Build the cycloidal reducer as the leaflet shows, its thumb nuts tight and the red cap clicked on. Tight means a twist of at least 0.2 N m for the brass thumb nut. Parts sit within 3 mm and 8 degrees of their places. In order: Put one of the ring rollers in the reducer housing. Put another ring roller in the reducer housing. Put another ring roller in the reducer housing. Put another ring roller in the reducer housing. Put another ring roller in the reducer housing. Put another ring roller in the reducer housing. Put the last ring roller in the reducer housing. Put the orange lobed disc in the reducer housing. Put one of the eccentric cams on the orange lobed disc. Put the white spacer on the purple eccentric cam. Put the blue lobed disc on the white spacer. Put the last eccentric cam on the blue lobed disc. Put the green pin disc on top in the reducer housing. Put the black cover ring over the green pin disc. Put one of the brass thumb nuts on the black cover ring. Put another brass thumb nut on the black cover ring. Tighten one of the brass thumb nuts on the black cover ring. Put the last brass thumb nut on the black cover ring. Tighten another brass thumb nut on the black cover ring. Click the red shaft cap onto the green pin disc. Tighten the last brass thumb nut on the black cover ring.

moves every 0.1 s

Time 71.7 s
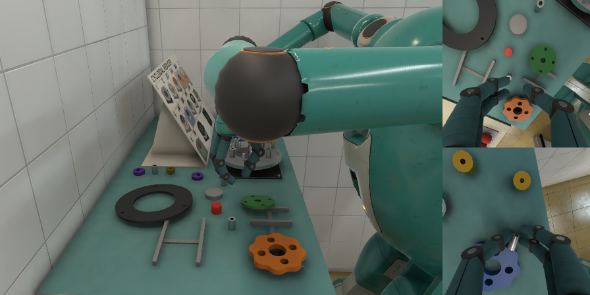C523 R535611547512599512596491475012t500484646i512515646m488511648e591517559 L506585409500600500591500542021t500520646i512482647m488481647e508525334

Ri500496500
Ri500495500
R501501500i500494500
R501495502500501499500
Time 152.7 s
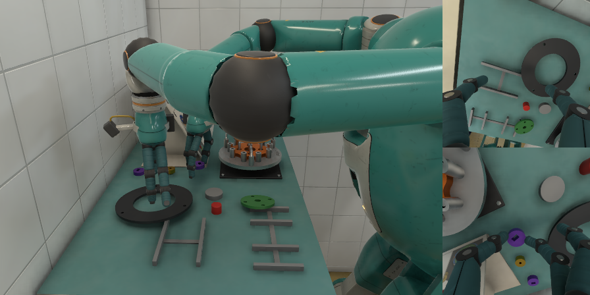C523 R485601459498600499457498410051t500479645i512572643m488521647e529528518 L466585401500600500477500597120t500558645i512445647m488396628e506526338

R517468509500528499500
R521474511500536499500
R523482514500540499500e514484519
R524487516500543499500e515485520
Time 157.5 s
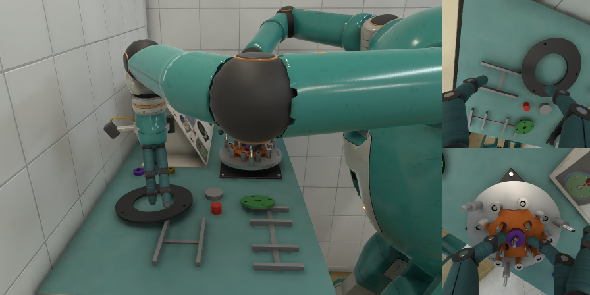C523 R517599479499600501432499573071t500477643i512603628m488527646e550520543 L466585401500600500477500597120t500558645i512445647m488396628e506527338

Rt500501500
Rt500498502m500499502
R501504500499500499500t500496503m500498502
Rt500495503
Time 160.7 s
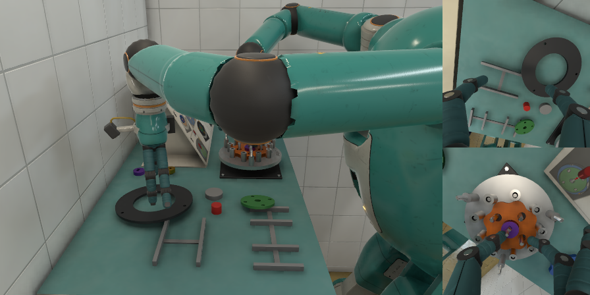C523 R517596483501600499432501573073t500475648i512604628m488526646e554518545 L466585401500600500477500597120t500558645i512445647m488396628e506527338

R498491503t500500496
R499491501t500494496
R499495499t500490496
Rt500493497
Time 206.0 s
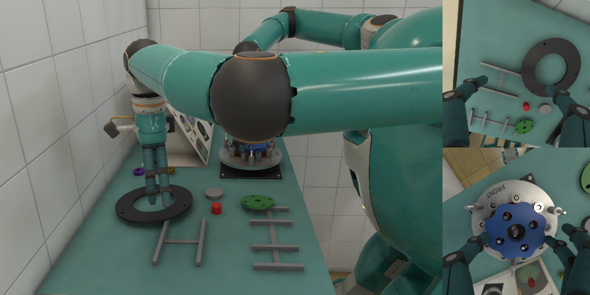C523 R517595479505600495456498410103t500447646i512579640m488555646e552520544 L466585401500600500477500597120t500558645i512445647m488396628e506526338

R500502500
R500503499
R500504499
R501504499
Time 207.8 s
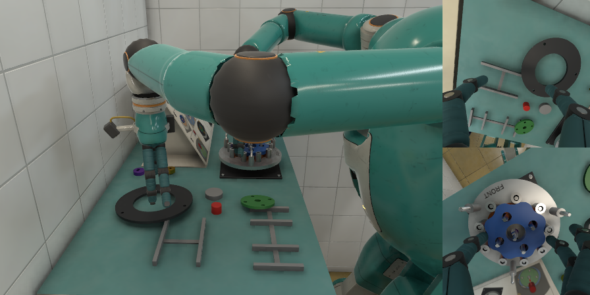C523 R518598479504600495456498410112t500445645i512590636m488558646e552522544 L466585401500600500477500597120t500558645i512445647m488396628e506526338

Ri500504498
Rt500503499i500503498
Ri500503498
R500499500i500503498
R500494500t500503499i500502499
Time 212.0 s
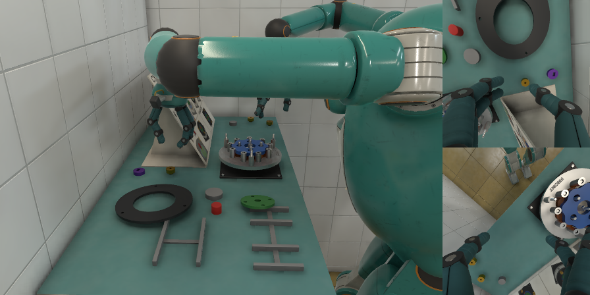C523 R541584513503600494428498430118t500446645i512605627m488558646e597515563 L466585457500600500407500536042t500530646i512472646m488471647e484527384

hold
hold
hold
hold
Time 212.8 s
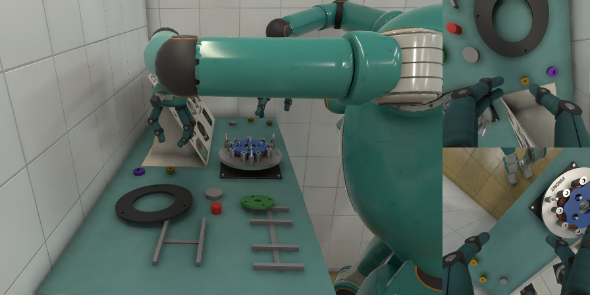C523 R541584513503600494428498430118t500446645i512605627m488558646e597515563 L466585457500600500407500536042t500530646i512472646m488471647e484527384

R502498528501500500500 L482512507504481501500
R502498544501500501500 L472519512507471500500
R502498555502500501500 L464524515509463500500
R503497560502500501500 L461526516509460499500
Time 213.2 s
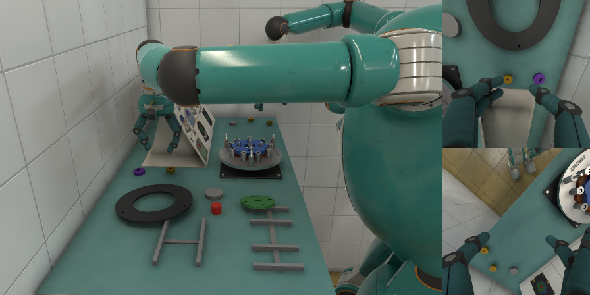C523 R542583531502600496428498430118t500446645i512605627m488558646e608514565 L455593462498600509400499495042t500530646i512472646m488471647e484532388

R503496560502500501500 L462525515510461498500
R503496560503500501500 L468523513509467497500
R503497558503500501500e513496500 L476521510507475498500
R501500550e508498500 L487517505504486499500
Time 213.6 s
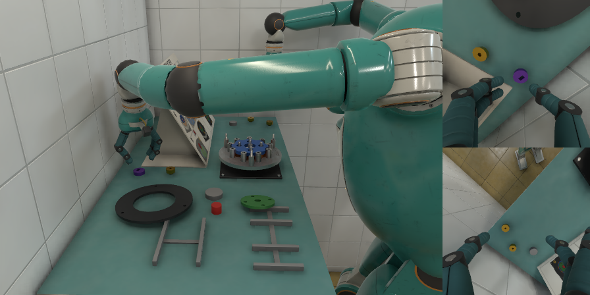C523 R543581557500600499428499430118t500446645i512605627m488558646e617513565 L441603468496598519415506448042t500530646i512472646m488471647e486539395

R500504538502500501500e502500500 L495512502
R499508521e499502500 L499507500
R498510507e498505501
R499508501e498505501
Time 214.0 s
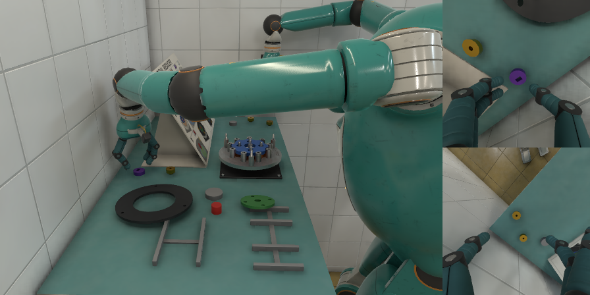C523 R543584568499600500428500430118t500446645i512605627m488558646e617514566 L439606468495598521417507445042t500530646i512472646m488471647e487540396

Re499500500
hold
R500500499
hold
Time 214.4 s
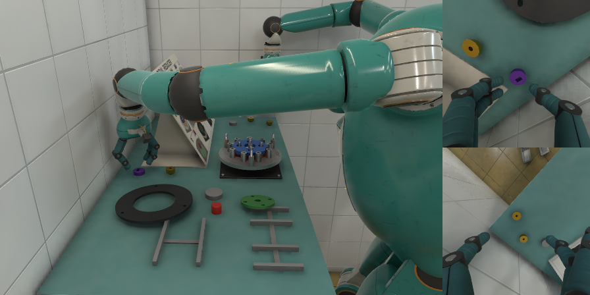C523 R543585568500600500428500430118t500446645i512605627m488558646e617514566 L440606468495598521417507445042t500530646i512472646m488471647e487541396

hold
hold
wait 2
R499500499 L499499500
hold
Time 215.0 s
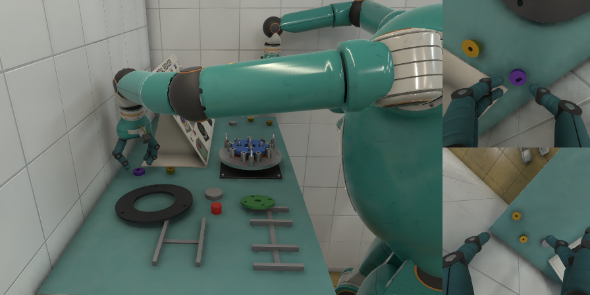C523 R543585568500600500428500430118t500446645i512605627m488558646e616514566 L439606468495598521417507445042t500530646i512472646m488471647e487541396

L500500500
hold
hold
L500507500
L500513500500499500500
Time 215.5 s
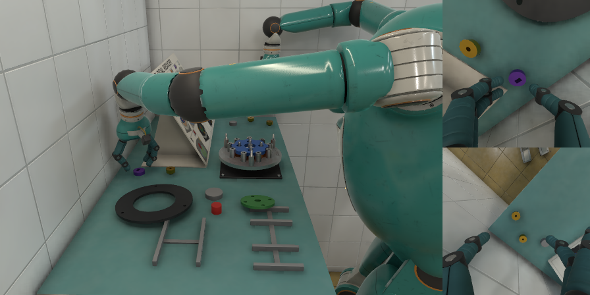C523 R543585568499600500428500430118t500446645i512605627m488558646e616514566 L439608468495598521417507445042t500530646i512472646m488471647e487541397

L500513500
L499508500
hold
L500504500
Lt500501500
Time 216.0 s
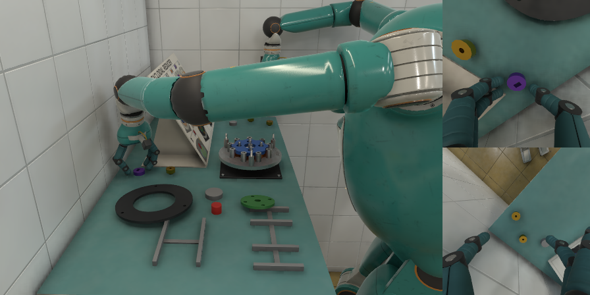C523 R543585568499600500428500430118t500446645i512605627m488558646e616514566 L439610468494598520417507444041t500529646i512472646m488471647e487543397

hold
L501504500t500496500i500503501m500505500
Lt500495500i500504500m500506499
hold
Lt500495500i500505500m500506500
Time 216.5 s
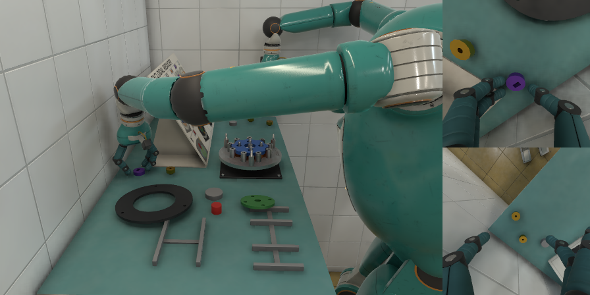C523 R543585568500600500428500430118t500446645i512605627m488558646e616514566 L439610468494598520417506444036t500528645i512475646m488475646e487543397

Lt500495500i500505500
Lt500495500m500504500
Lt500495500i500503500
Lt500497499m500502499
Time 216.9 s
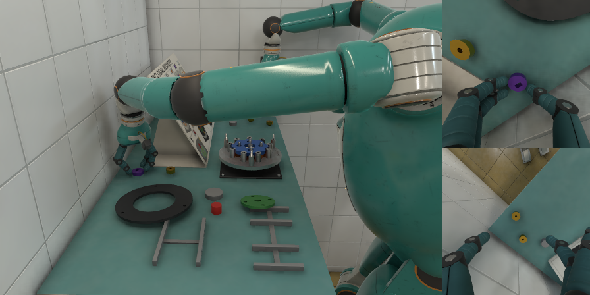C523 R543585568500600500428500430118t500446645i512605627m488558646e616514566 L439610468494598520417506444028t500525646i512479647m488480646e487543397

Lt500490497i500507498m500508498
Lt500482494i500513496m500513496
Lt500481493i500515495m500514495
Lt500484494i500515495m500510497
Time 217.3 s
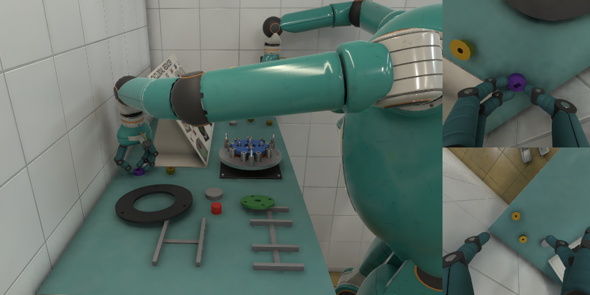C523 R543585568499600500428500430118t500446645i512605627m488558646e616514566 L439611468494598520417507444018t500520644i512479646m488492643e487543397

Lt500487495i500513496m500503499
Lt500490497i500511497m500499501
Lt500492498i500510498m500497502
Lt500493498i500509498m500490501
Lm500491500
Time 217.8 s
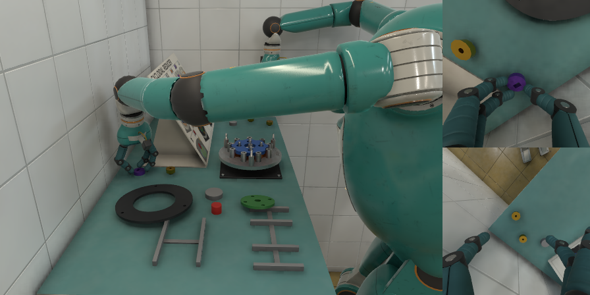C523 R543585568499600500428500430118t500446645i512605627m488558646e616514566 L439611468494598521417507444020t500521645i512479647m488488644e487543397

Lm500484504
Lm500482504
Lm500482504
Lm500481502
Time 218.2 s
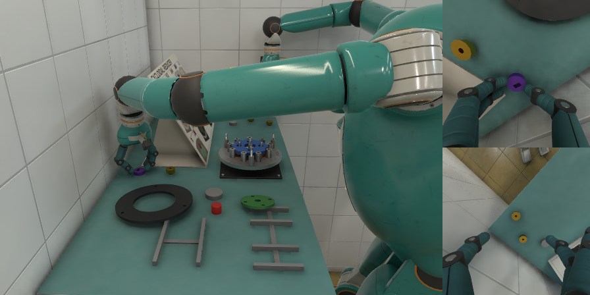C523 R543585568499600500428500430118t500446645i512605627m488558646e616514566 L439611468494598521417507444030t500521645i512479647m488469648e487543397

Lm500481501
Lm500481500
Lm500481499
Lm500481497
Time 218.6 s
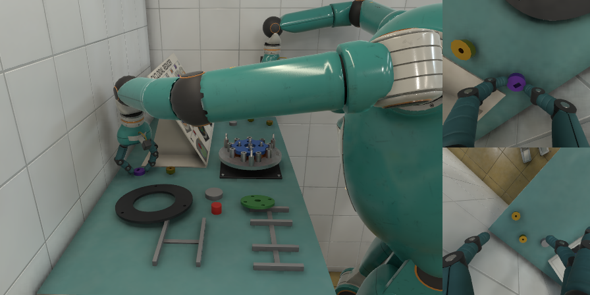C523 R543585568499600500428500430118t500446645i512605627m488558646e616514566 L439611468494598521417507444041t500521645i512479647m488447648e487543397

Lm500481496
Lm500481495
hold
L501501499
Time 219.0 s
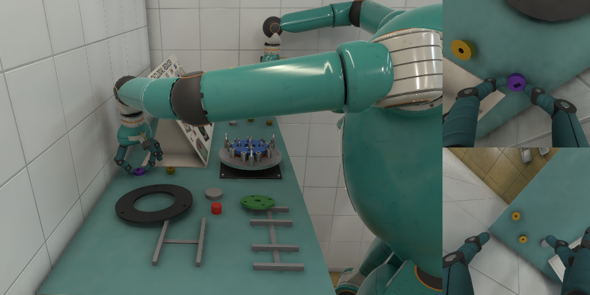C523 R543585568499600500428500430118t500446645i512605627m488558646e616514566 L439611468494598521417507444051t500521645i512479647m488427644e487543397

L501493498
L501483496500501500500
L505478486500503501500
L510481473500504501500
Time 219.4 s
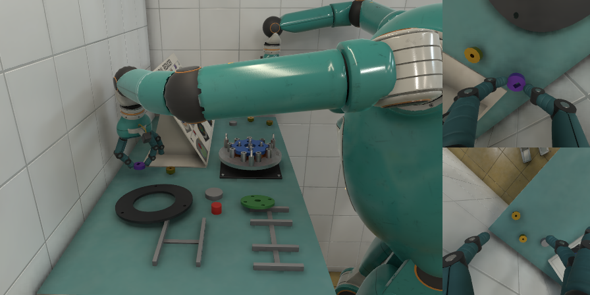C523 R543585568499600500428500430118t500446645i512605627m488558646e616514566 L441604464494598520416506447051t500520645i512478647m488425643e486540392

L513484465500505500500
R500500500 L515484463499507500500
L521483465499510501500
L528482471499513500500
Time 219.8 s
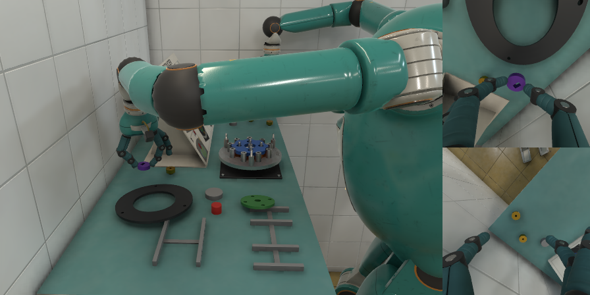C523 R543585568499600500428500430118t500446645i512605627m488558646e616514566 L449596448495598520410504458051t500520645i512478647m488425643e485535371

L537482483498517499500
L543482495497520499500
L546483502497522499500
L547484506498522499500
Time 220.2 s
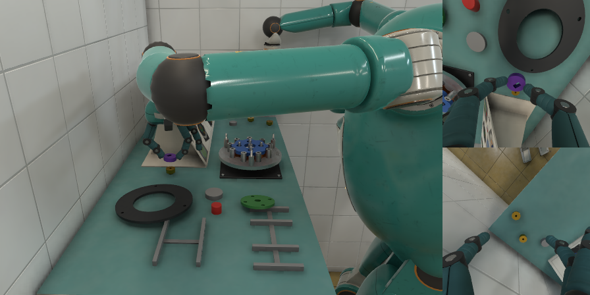C523 R543585568499600500428500430118t500446645i512605627m488558646e616514566 L468588446501598518401503487051t500520645i512478647m488425643e486530363

L547484508499522498500
L546485510499522498500
L544487516499521498500
L541491521499520498500
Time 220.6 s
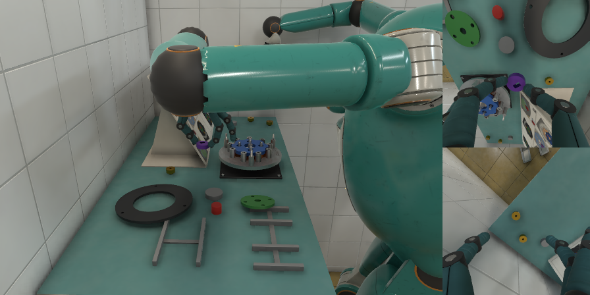C523 R543585568499600500428500430118t500446645i512605627m488558646e616514566 L488582451508599515402505519051t500520645i512478647m488425643e485528367

L538495526500519498500
L536498529500518498500
L533499530500517499500e498500536
L530500530501516499500
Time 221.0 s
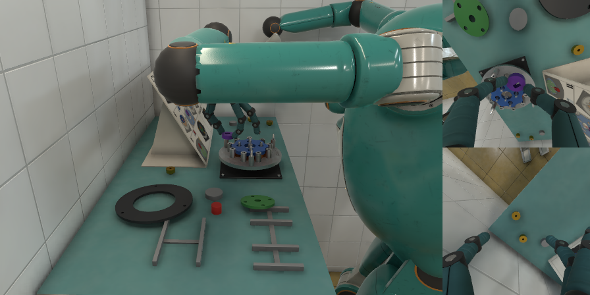C523 R543585568500600500428500430118t500446645i512605627m488558646e616514566 L504581464513598512411507545051t500520645i512478647m488425643e484529381

L529500530502516498500
L528500530502516498500
L526503528501514499500
L523506524501511499500
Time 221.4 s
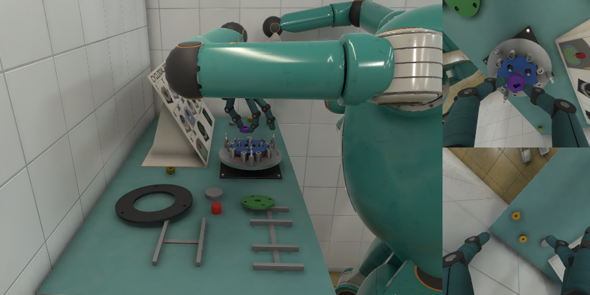C523 R543585568499600500428500430118t500446645i512605627m488558646e616514566 L516582476518598510423508564051t500520645i512478647m488425643e486530397

L515508515501507499500
L507509506501504500500
L502506502
hold
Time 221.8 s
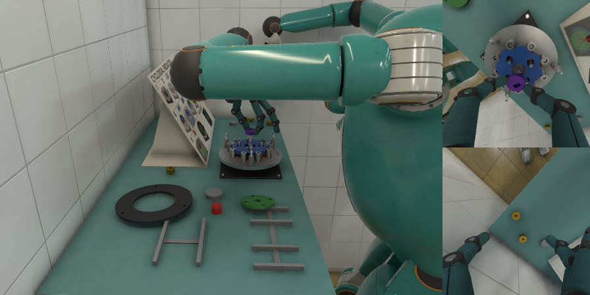C523 R543585568499600500428500430118t500446645i512605627m488558646e616514566 L519585479519598510427507568051t500520645i512478647m488425643e487533402

hold
hold
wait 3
L499499500498500498500
L499499501496501496500
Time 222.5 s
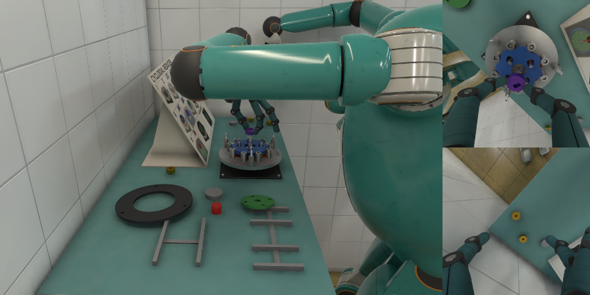C523 R543585568499600500428500430118t500446645i512605627m488558646e616514566 L519585479521597508427510568051t500520645i512478647m488425643e487533402

L499500501496501497500
L500502500
L500504500500500500500
L500505500
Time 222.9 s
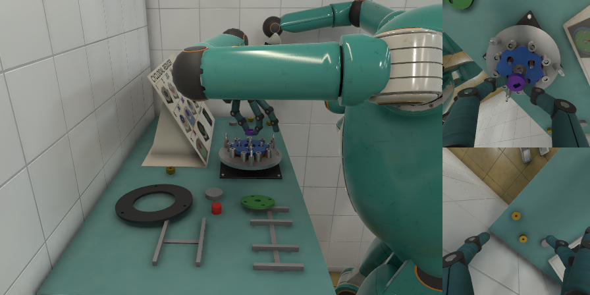C523 R543585568499600500428500430118t500446645i512605627m488558646e616514566 L519586480523597505428513568051t500520645i512478647m488425643e488533404

L500507499
L500508500
L499508500
L500508500
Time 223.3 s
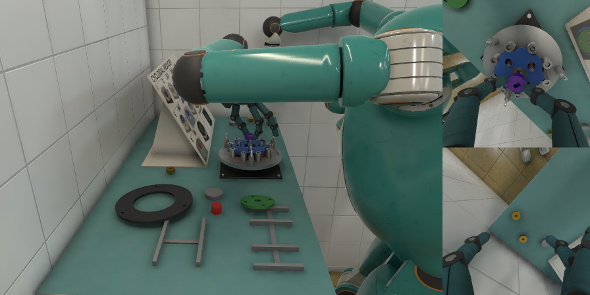C523 R543585568499600500428500430118t500446645i512605627m488558646e616514566 L519589479523597505428513568051t500520645i512478647m488425643e488535404

L500509500
L500509500
L500507500
L500505500
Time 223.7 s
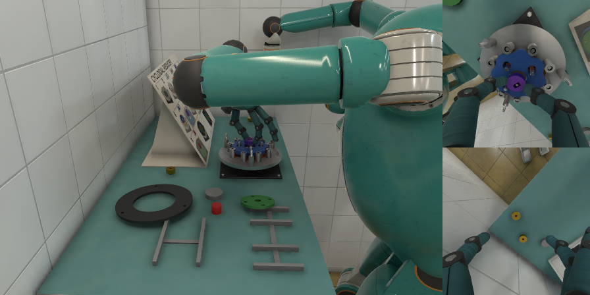C523 R543585568499600500428500430118t500446645i512605627m488558646e616514566 L519593479523597505428513568051t500520645i512478647m488425643e488537403

L500504500
L500503500
L500502500500498500500
L499502500500496500500
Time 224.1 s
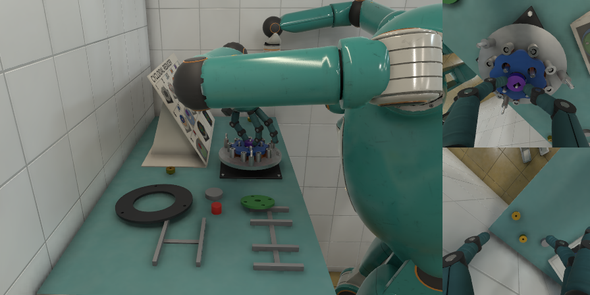C523 R543585568499600500428500430118t500446645i512605627m488558646e616514566 L519594479522597506426513566051t500520645i512478647m488425643e488538403

L499502500500501500500
L500501500500507500500
L502501500500507500500
L503501500500502500500
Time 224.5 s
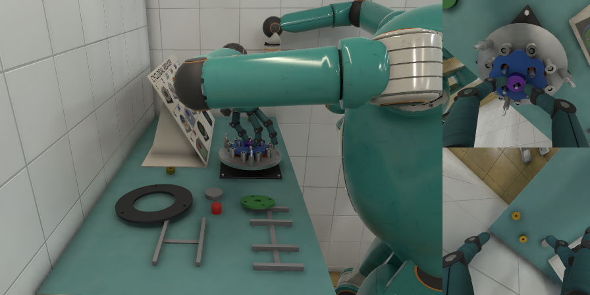C523 R543585568499600500428500430118t500446645i512605627m488558646e616514566 L519594480523597504431513571051t500520645i512478647m488425643e488538404

L501501499500495500500m500483492
L500501499500492500500
L500501499500496500500m500484492
L500501499500502500500m500489494
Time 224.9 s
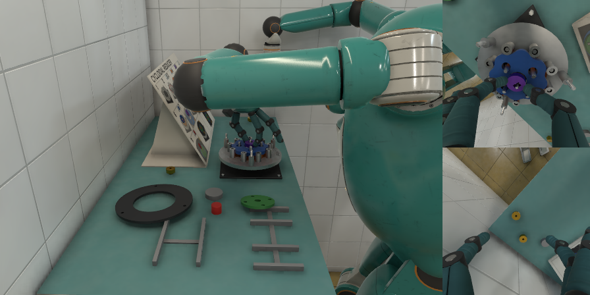C523 R543585568499600500428500430118t500446645i512605627m488558646e616514566 L519594479522597506426512566059t500520645i512478647m488409636e488538403

Lm500492495
Lm500493496
Lm500494496
hold
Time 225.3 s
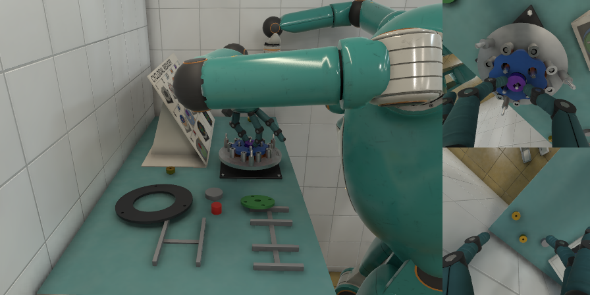C523 R543585568500600500428500430118t500446645i512605627m488558646e616514566 L519594479522597506427512568064t500520644i512478647m488400630e488538403

hold
hold
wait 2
L501501499
L501502499
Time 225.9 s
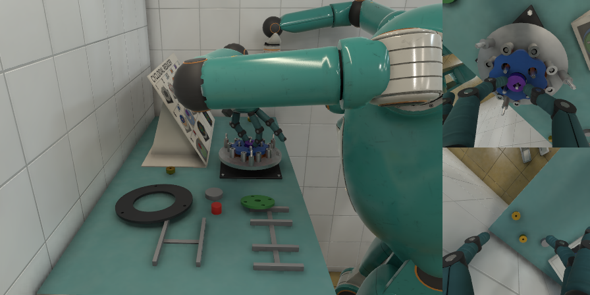C523 R543585568499600500428500430118t500446645i512605627m488558646e616514566 L519594479522597506427512568064t500520644i512478647m488399630e488538403

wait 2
Lt500506500i500494500m500499499
Lt500509500i500491500
Lt500511500i500489500
L500502500t500511500i500495500
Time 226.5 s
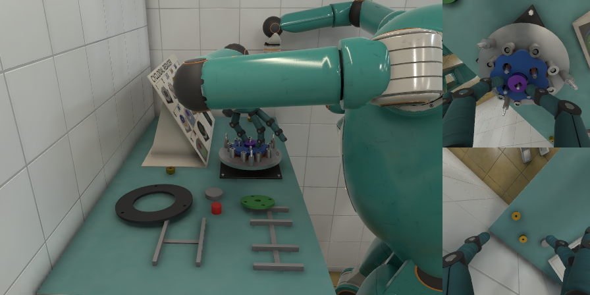C523 R543585568499600500428500430118t500446645i512605627m488558646e616514566 L519594479522597506427512568074t500526643i512470647m488399630e488538403

Lt500508501i500502500
Lt500503502i500505500
Lt500497503i500505500
hold
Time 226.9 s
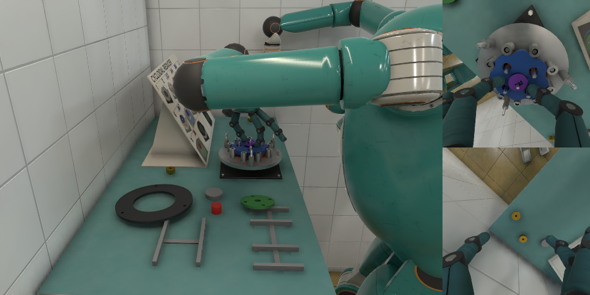C523 R543585568499600500428500430118t500446645i512605627m488558646e616514566 L519594479522597506427512568073t500527645i512474647m488399630e488538403

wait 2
Lt500500501
hold
L501502499
L501495499
L499488499498500498500
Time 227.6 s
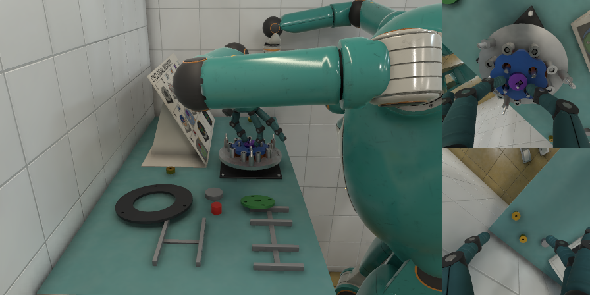C523 R543585568500600500428500430118t500446645i512605627m488558646e616514566 L519593479522597506427512568072t500526646i512475647m488399630e488538403

L491484497497496495500m500497498
L483487494496491492500
L479494492494488491500
L479499492493488490500i500499500
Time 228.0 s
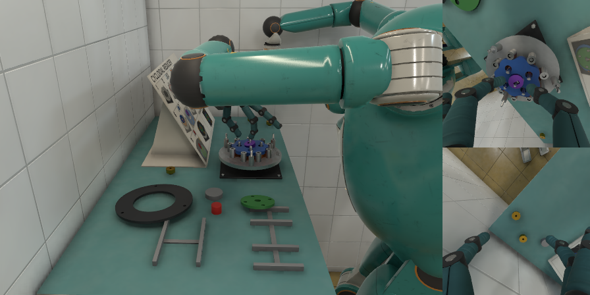C523 R543585568499600500428500430118t500446645i512605627m488558646e616514566 L513588477531595503422524558073t500526646i512475647m488396628e487536401

L480505493493489490500
L483509493493491492500
L491513496496494496500
L497515499
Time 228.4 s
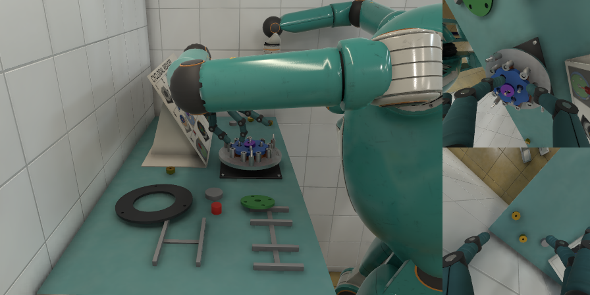C523 R543585568499600500428500430118t500446645i512605627m488558646e616514566 L506591474542591500419538544073t500526646i512474647m488396628e487539399

L500513500
L501509500500500500500
L502505501
L502503501
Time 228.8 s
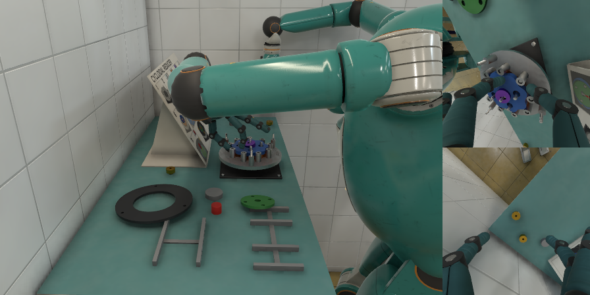C523 R543585568499600500428500430118t500446645i512605627m488558646e616514566 L507596474542591500418538544073t500526646i512474647m488396628e487541399

L502501500
L502501500
L502500500
L502500500
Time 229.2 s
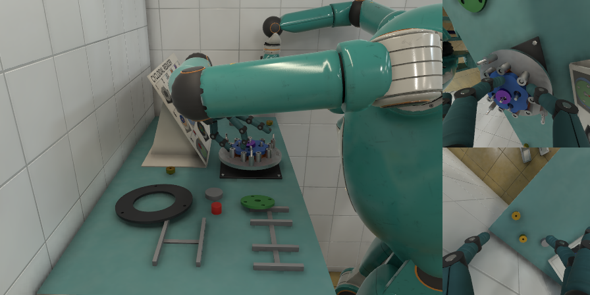C523 R543585568499600500428500430118t500446645i512605627m488558646e616514566 L508596474542591500418538544073t500526646i512474647m488396628e487541399

hold
L501500500
hold
L501500501
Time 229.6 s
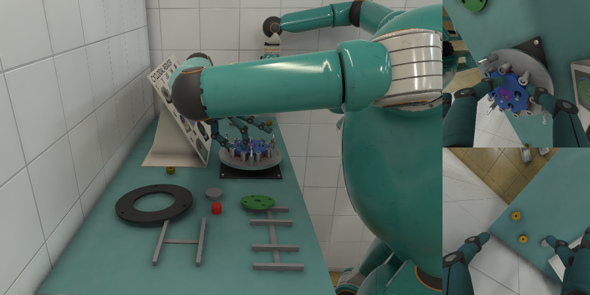C523 R543585568499600500428500430118t500446645i512605627m488558646e616514566 L508596474542591500418538544074t500526646i512474647m488396628e487541399

L501500501
L502500500
hold
hold
